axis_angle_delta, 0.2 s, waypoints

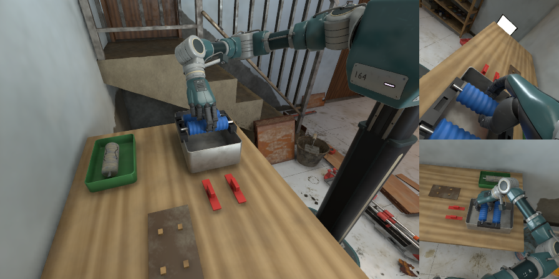R 501 -153 118, -2 1 -100, -1 100 1, 38, tips 15 21 124, 24 74 126, 7 74 125, -10 42 56, -22 42 51. Camera 646 363 432, -23 -79 -57, -96 29 -1

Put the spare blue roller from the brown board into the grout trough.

position: 0.0 0.0 -1.4; rotation: -0.36 -0.86 -0.35 0.1; gripper: 2.4; thumb: 0.1 2.1 -0.5; index: -0.1 -1.1 -0.2; middle: 0.0 -1.1 -0.3; ring: 0.0 0.0 0.0; little: 0.0 0.0 0.0
